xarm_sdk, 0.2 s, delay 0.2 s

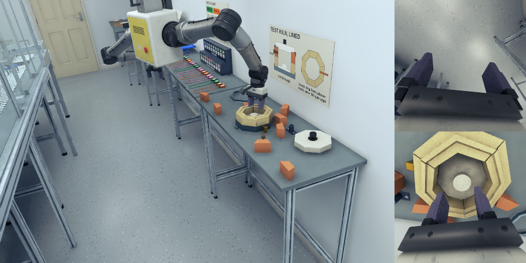R 242 -566 953, -11 2 -99, -23 97 5, 49. L 170 522 882, 0 0 -100, 50 -87 0, 94. Base. Camera -732 -1691 1636, 42 77 -48, 84 -53 -12
right.set_servo_cartesian([242.0, -566.5, 953.1, 177.3, -5.8, -166.5])
right.set_gripper_position(447)
left.set_servo_cartesian([169.9, 522.3, 881.8, -179.9, 0.1, 30.1])
left.set_gripper_position(850)
base.move(0.0, 0.0, 0.0)

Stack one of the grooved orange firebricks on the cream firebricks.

right.set_servo_cartesian([256.8, -525.1, 953.1, 177.0, -3.3, -149.1])
right.set_gripper_position(420)
left.set_servo_cartesian([170.0, 522.5, 882.0, -179.9, 0.1, 30.1])
base.move(0.1, -0.1, 0.0)
